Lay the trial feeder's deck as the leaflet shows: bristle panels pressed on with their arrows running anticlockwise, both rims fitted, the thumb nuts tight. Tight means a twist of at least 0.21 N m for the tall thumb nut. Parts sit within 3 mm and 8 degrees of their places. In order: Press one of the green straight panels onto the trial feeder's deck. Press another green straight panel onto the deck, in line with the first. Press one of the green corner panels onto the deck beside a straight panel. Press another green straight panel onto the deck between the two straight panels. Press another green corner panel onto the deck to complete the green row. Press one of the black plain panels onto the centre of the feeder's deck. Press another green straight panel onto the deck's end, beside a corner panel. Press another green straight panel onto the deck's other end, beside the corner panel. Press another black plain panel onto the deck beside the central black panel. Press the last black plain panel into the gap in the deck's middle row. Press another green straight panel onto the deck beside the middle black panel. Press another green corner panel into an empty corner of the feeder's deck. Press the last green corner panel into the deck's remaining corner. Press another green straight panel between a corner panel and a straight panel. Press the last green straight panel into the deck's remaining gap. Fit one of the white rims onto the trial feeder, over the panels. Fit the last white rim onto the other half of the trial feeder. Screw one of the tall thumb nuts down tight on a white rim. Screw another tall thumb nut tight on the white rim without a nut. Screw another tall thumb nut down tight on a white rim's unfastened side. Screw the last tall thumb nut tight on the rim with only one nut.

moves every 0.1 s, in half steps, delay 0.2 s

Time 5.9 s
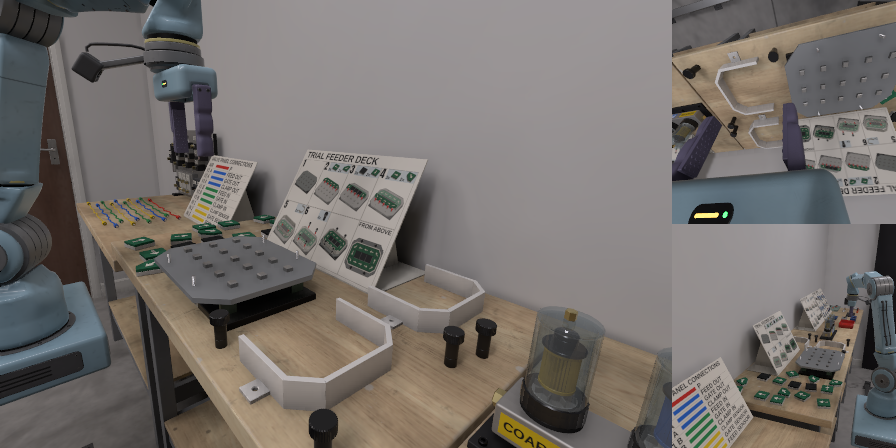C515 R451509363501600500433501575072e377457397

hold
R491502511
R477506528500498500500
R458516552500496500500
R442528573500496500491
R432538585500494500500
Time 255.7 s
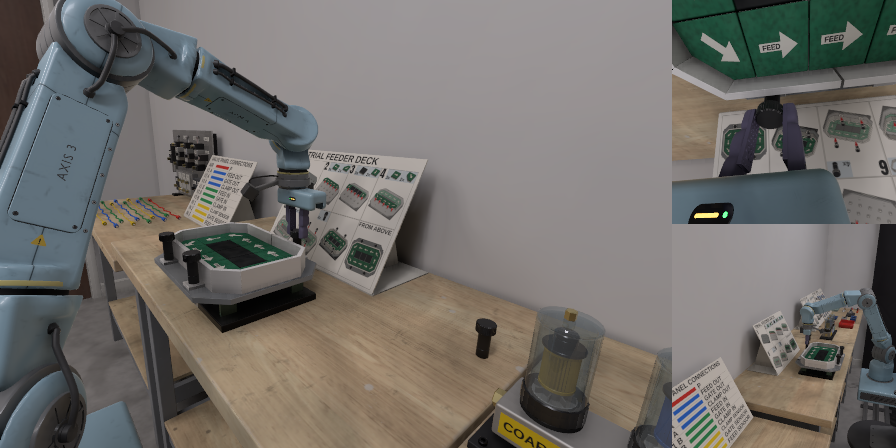C515 R481553419500600501444499583026e428481361

R511500497497610500500e473526535
R510500496497612500500e471528536
R510500493497610500500e471530536
R509500492497610500500e470534538
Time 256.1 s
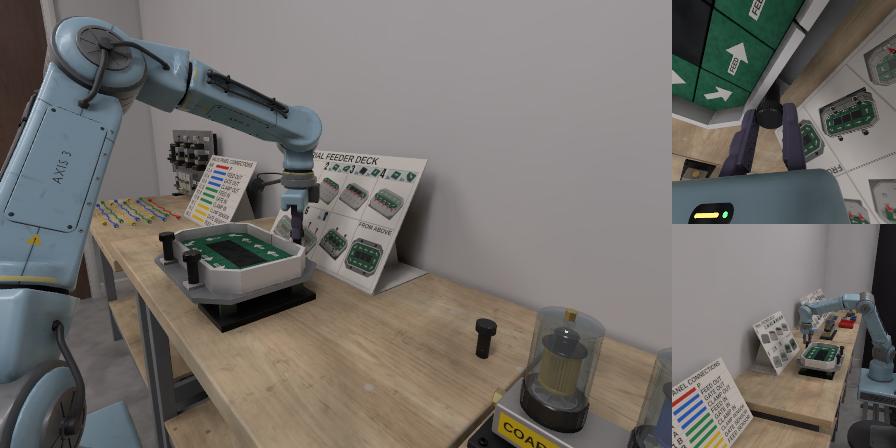C515 R484553420500600501515499599026e423485367

R507500490497610500500e468538539
R506500489499608501500e470542541
R503500489500610500500
R502500487499610499500
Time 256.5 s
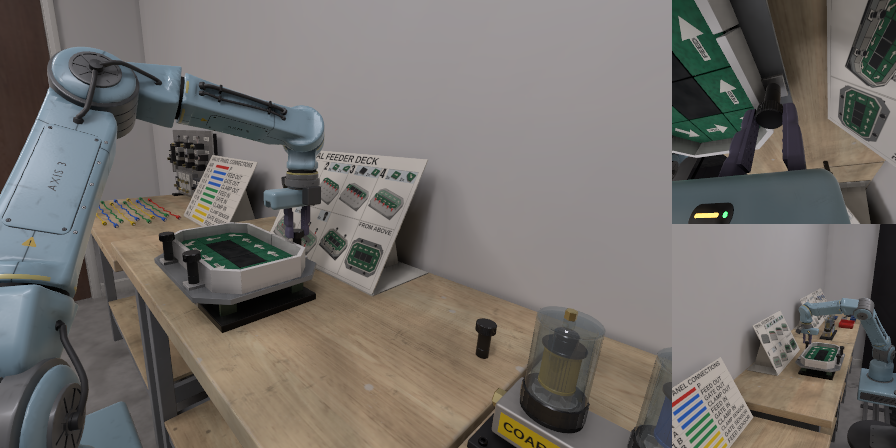C515 R486553418500600500588500547026e415495377

R499500487500610500500
R497498489500610500500
R493498490500610500500
R492498491500610500500
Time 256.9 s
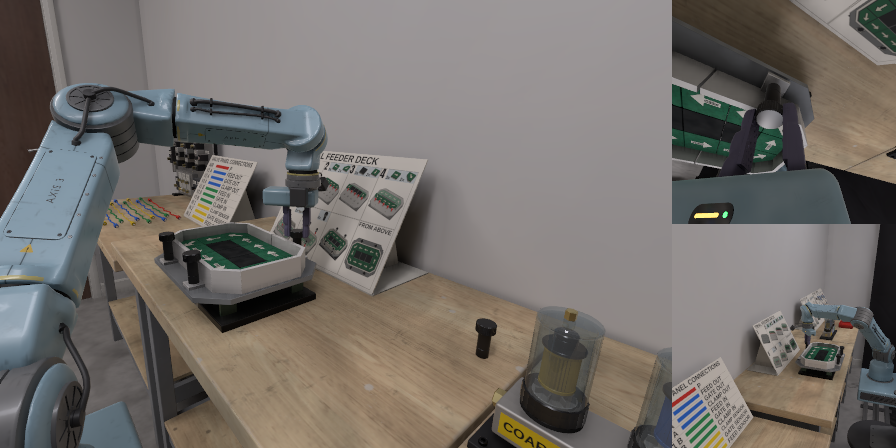C515 R486553415500600500597500475026e411502383

R490498493499610499500
R490498496499604499500
R492498497499590499500
R493498498499568499500
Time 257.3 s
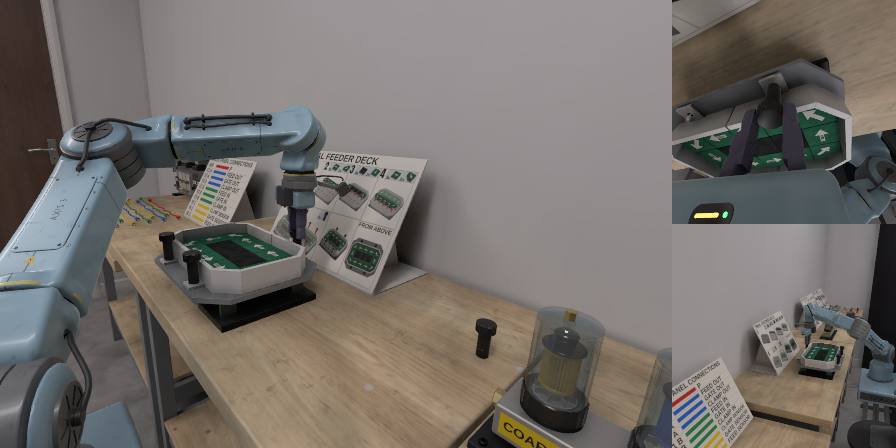C515 R484553413500600500546500411026e406515392

R497498500499536499500
hold
hold
R501498499499498499511
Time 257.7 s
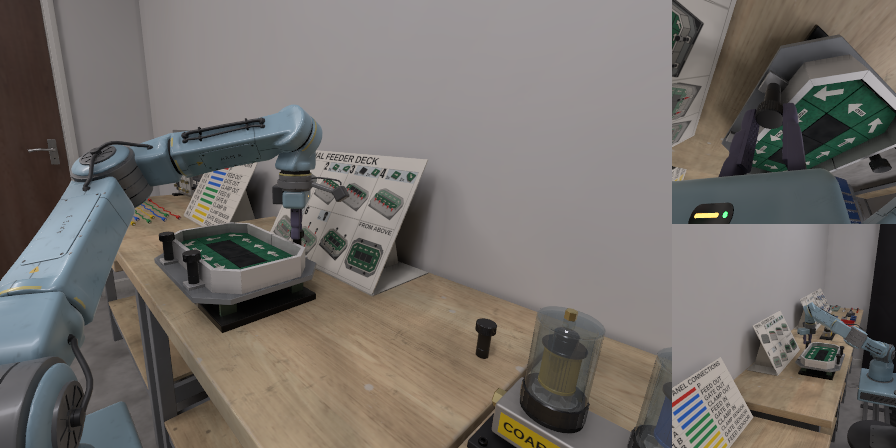C515 R483553413500600500496500400026e405524396

R501498496
R501498496500496500500
R501500496500488500500
R504502496500464500500
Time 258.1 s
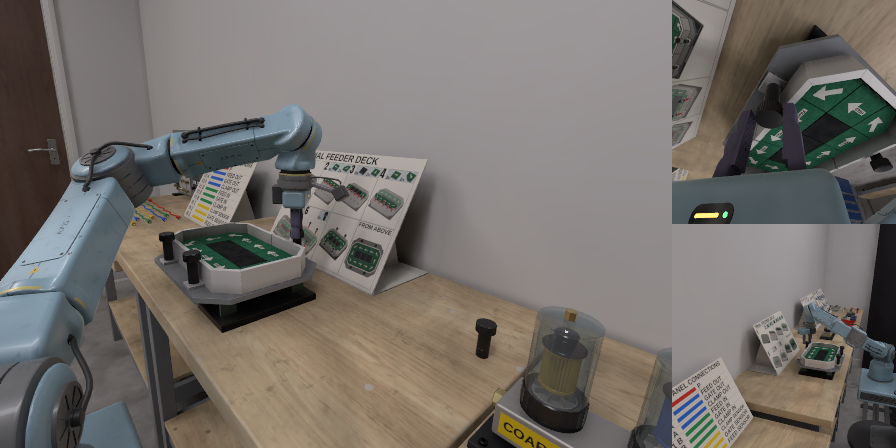C515 R483553413500600500496500400036e405524396

R510500499500438500500
R513500502500414500500e509456477
R514500506500400500500
R513500510500392500500
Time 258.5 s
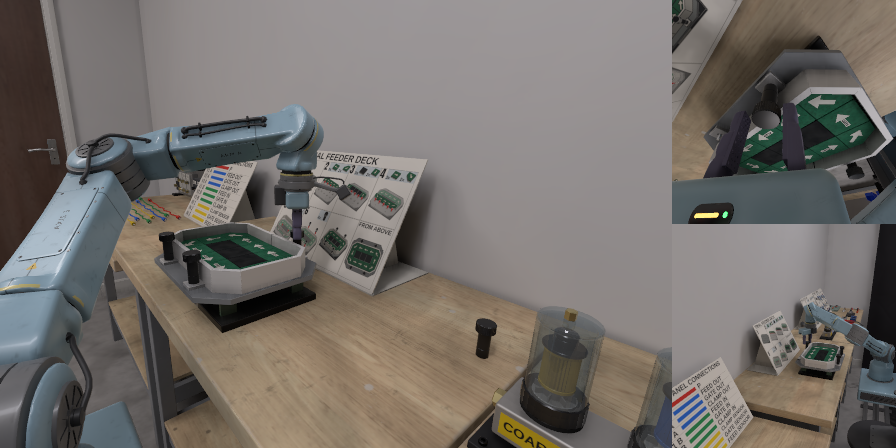C515 R484553412500600500523500403037e406519394

R511498511500392500500
R508500514500390500500
R505500517500390500500
R501500516500390500500
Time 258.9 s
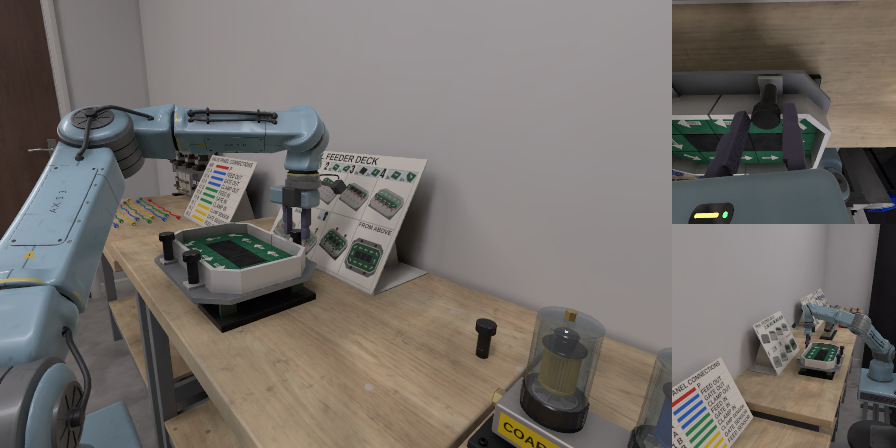C515 R487553414500600500585500448037e410507387

R498498516500392500500
R493498515501390501500e527460465
R491500514501392501500
R489500511500390500500
